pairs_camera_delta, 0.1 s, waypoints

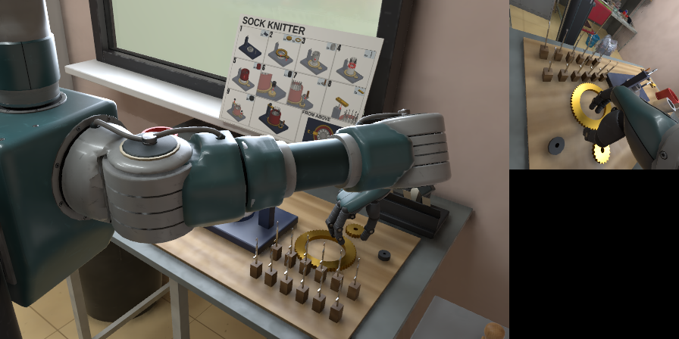R 210 143 978, -4 88 48, -99 4 -16, 38, tips 15 20 124, 24 73 125, 6 73 125, -10 40 65, -21 39 59. Base. Camera 636, 4 -88 -48

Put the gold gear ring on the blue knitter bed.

position x=-1 y=+20 z=+11 rotation rx=+0.4 ry=-0.2 rz=+0.3 grip=-5 thumb thumb_x=+0 thumb_y=+2 thumb_z=+0 index index_x=+0 index_y=-1 index_z=+0 middle middle_x=+0 middle_y=+0 middle_z=+0 ring ring_x=+0 ring_y=+0 ring_z=+0 little little_x=+0 little_y=+0 little_z=+1 | base forward=+0 left=+0 turn_left=+0.0
